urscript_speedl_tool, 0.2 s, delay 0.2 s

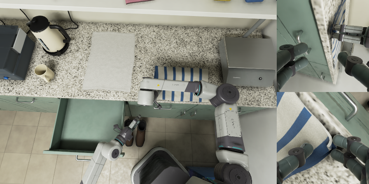R 112 921 262, 31 91 29, -67 42 -61, 26, tips 0 -23 145, 12 22 146, -12 19 146. L 1 912 116, 57 34 75, 21 -94 27, 42, tips 0 30 145, 12 -29 147, -12 -29 147. Camera 1854, 1 95 30, 100 -1 0

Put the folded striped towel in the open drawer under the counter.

speedl(in_tool([0.000, -0.003, -0.012, 0.00, 0.00, 0.00]), a=5) # right
rq_move(198) # right
set_thumb([0.000, 0.000, 0.000]) # right
set_index([0.000, 0.000, 0.000]) # right
set_middle([0.000, 0.000, 0.000]) # right
speedl(in_tool([0.000, 0.000, 0.000, 0.00, 0.00, 0.00]), a=5) # left
rq_move(169) # left
set_thumb([0.000, 0.000, 0.000]) # left
set_index([0.000, 0.000, 0.000]) # left
set_middle([0.000, 0.000, 0.000]) # left
